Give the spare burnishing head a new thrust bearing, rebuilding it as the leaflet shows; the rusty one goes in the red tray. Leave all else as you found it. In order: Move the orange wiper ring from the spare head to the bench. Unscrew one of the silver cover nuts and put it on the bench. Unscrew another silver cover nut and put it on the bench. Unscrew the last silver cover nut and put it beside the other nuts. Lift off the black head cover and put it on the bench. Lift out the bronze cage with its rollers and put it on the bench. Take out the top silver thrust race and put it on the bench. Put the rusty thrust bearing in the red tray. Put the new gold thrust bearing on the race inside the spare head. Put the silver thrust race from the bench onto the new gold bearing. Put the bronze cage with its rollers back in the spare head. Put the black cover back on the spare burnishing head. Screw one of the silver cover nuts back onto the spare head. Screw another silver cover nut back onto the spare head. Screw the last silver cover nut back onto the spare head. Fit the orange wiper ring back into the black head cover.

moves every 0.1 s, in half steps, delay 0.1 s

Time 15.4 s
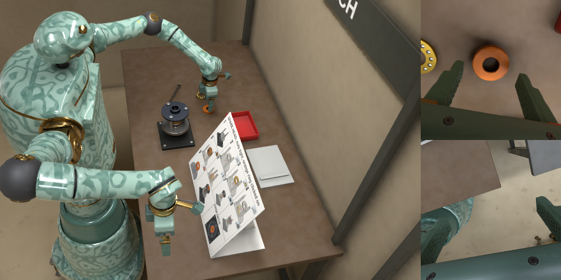C548 R483744387500600500512500401110e415668373 L512809587501600500517500401067e450721608

L474452479500598500460e483476520
L471454477501606502461
L467456474501608502500
L465458475499610503500
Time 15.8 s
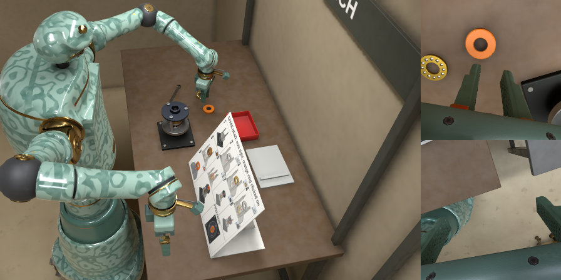C548 R483744387500600500512500401110e415668373 L507799583501600501447501415022e445717613

L465458475498610501500
L467458474498608501500
L467458474501608502500
L467458474501610502500e486486512
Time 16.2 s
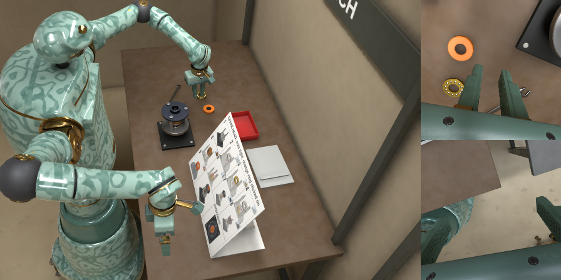C548 R483744387500600500512500401110e415668373 L500790577501600500402500480022e441715616

L465458475500610500500e488486508
L465458475500608500500
L464460473498608501500
L462468472499608503500
